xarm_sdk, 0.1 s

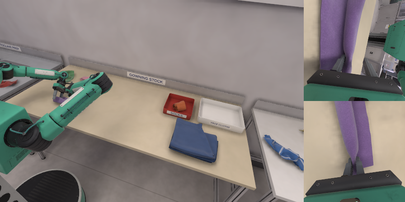R 556 -61 26, 22 20 -96, 98 -3 22, 11. L 553 128 42, -78 -17 -60, -61 2 79, 58. Base. Camera -236 -860 901, 76 18 -62, 29 -96 7
right.set_servo_cartesian([556.4, -60.6, 25.7, 167.3, -11.7, 91.0])
right.set_gripper_position(86)
left.set_servo_cartesian([553.0, 128.2, 41.8, 126.9, -7.0, -82.7])
left.set_gripper_position(444)
base.move(0.0, 0.0, 0.0)

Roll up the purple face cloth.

right.set_servo_cartesian([557.3, -60.5, 26.0, 167.4, -11.7, 90.9])
right.set_gripper_position(54)
left.set_servo_cartesian([553.4, 127.6, 45.8, 127.1, -7.4, -82.7])
left.set_gripper_position(475)
base.move(0.0, 0.1, 0.0)
